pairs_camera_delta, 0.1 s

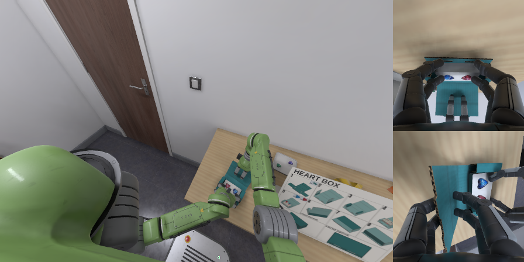R 239 248 736, -15 79 59, -62 39 -68, 0, tips 18 -17 144, 18 -4 142, -18 -4 141, -18 -16 145. L 170 336 705, 36 24 90, -77 -46 43, 56, tips 19 36 146, 18 -36 147, -18 -37 146, -18 35 146. Base. Head 24 47. Camera 775, 0 -68 -73

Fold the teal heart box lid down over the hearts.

R: position x=-8 y=+0 z=-16 rotation rx=+1.4 ry=+0.7 rz=-0.7 thumb thumb_x=+0 thumb_y=+24 thumb_z=-12 index index_x=+0 index_y=-31 index_z=-26 middle middle_x=+0 middle_y=-26 middle_z=-21 ring ring_x=+0 ring_y=+37 ring_z=-23 | L: position x=-2 y=+7 z=+8 rotation rx=-0.9 ry=-0.6 rz=+0.6 grip=+1 thumb thumb_x=+0 thumb_y=+0 thumb_z=+0 index index_x=+0 index_y=+0 index_z=+0 middle middle_x=+0 middle_y=-1 middle_z=+1 ring ring_x=+0 ring_y=+1 ring_z=+2 | base forward=+0 left=+0 turn_left=+0.0
